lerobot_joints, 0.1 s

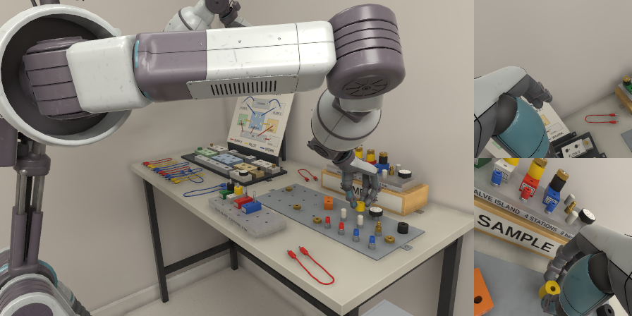R joints 109 46 -125 97 -138 53 -84, 781 -288 902, 3 -2 -100, 95 -31 4, 19, tips 22 39 153, 34 78 155, 9 78 154. L joints 91 35 -45 102 52 -105 45, 753 159 1325, 0 0 -100, -100 0 0, 119, tips 22 14 152, 30 -130 154, 6 -130 154. Torso joints 533. Camera -125 -869 1372, 58 76 -29, 78 -62 -7
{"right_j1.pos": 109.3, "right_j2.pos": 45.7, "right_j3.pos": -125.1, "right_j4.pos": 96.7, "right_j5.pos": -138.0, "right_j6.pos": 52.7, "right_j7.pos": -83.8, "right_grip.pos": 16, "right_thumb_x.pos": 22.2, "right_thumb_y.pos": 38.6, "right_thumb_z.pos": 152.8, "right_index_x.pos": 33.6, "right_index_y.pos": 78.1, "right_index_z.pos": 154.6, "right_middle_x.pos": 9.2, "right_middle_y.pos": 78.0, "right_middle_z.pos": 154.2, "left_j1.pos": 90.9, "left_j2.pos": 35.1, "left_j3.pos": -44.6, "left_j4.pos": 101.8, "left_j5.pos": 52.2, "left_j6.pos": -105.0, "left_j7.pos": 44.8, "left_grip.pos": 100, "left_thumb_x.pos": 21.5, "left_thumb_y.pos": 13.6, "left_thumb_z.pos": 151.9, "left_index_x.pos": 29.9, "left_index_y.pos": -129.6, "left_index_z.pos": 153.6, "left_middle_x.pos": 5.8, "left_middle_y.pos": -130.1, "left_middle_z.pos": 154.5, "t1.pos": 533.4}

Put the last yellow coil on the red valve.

{"right_j1.pos": 113.1, "right_j2.pos": 46.2, "right_j3.pos": -125.1, "right_j4.pos": 101.6, "right_j5.pos": -135.7, "right_j6.pos": 56.5, "right_j7.pos": -83.7, "right_grip.pos": 4, "right_thumb_x.pos": 22.1, "right_thumb_y.pos": 47.6, "right_thumb_z.pos": 150.7, "right_index_x.pos": 32.9, "right_index_y.pos": 73.4, "right_index_z.pos": 153.4, "right_middle_x.pos": 9.0, "right_middle_y.pos": 74.1, "right_middle_z.pos": 153.0, "left_j1.pos": 90.6, "left_j2.pos": 35.2, "left_j3.pos": -44.7, "left_j4.pos": 101.9, "left_j5.pos": 52.2, "left_j6.pos": -104.9, "left_j7.pos": 44.8, "left_grip.pos": 100, "left_thumb_x.pos": 21.5, "left_thumb_y.pos": 13.6, "left_thumb_z.pos": 151.9, "left_index_x.pos": 29.9, "left_index_y.pos": -129.6, "left_index_z.pos": 153.6, "left_middle_x.pos": 5.8, "left_middle_y.pos": -130.1, "left_middle_z.pos": 154.5, "t1.pos": 534.5}
